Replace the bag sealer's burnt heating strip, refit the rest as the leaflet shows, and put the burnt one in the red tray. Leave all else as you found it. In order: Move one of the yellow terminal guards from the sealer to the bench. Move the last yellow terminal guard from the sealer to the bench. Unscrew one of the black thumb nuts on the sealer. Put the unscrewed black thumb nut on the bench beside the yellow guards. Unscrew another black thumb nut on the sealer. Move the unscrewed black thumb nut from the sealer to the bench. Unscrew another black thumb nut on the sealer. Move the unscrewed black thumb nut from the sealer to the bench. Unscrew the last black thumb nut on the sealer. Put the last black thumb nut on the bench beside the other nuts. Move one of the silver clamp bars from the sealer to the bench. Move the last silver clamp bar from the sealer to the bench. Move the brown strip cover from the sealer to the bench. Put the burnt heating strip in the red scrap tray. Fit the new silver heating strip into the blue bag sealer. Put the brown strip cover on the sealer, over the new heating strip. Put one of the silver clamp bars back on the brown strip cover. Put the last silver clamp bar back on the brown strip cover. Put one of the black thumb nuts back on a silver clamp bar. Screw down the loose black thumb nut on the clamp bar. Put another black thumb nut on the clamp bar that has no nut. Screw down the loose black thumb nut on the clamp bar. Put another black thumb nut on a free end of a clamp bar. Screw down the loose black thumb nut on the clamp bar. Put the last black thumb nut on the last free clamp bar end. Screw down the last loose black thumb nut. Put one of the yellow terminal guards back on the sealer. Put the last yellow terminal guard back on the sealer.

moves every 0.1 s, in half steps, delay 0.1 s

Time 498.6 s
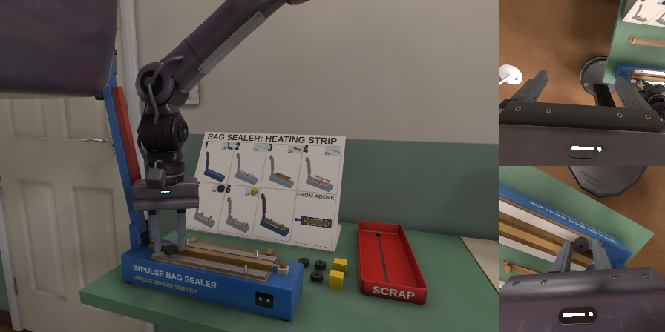C510 R463566387500600500401500483032e518447376 L404488452500600500594500465110e349412401

hold
hold
R502502496
R504506497500500500496
hold
hold
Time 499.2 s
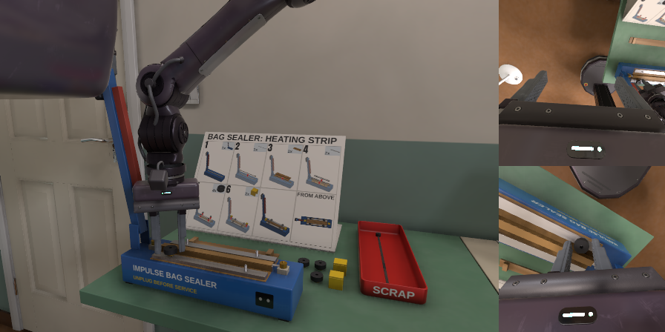C510 R463567387500600499402500479032e518449376 L403488452500600500594500465110e349412401

hold
hold
R502500496502500501496
hold
R502500496500500500496
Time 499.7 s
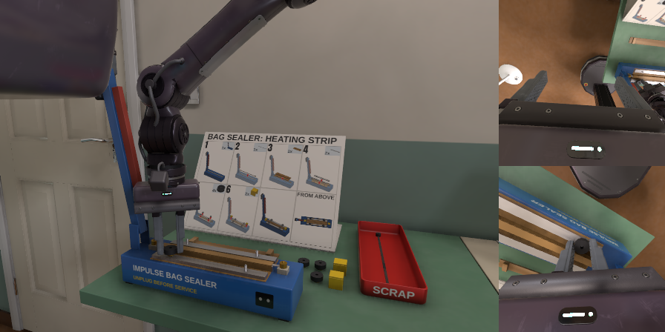C510 R463567387500600500402500479024e519449376 L403488452500600500594500465110e349412401

hold
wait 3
R502500496500528500500
R502500496500556500500
R501500498500578500506
R503500499500596500500
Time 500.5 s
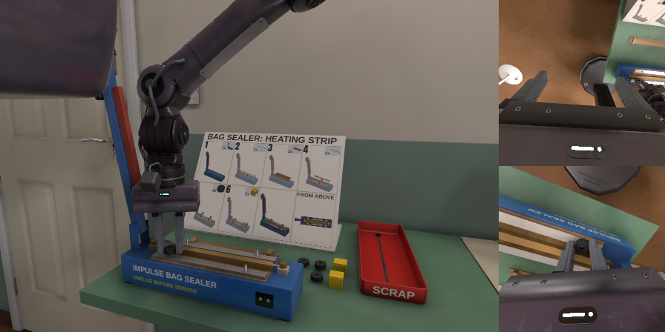C510 R463567387500600500400500500023e520451375 L403488452500600500594500465110e349412401

R503500499500602500500e516530490
R503498499500604500500e513526491
R504498497500604500500e514528489
R504498497500602500500
R504498497500602500500
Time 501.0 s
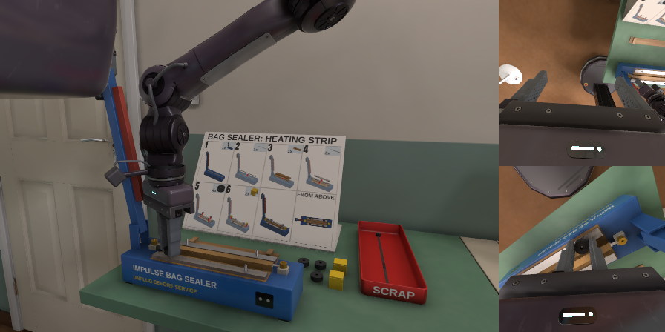C510 R463567387500600500443500582023e525459372 L403489452500600500594500465110e349412401

R504498497500604500500
R504498497500604500500e507526490
R504498497500604500500e505524489
R504498497500604500500e505526489
R504498497500604500500e505524489
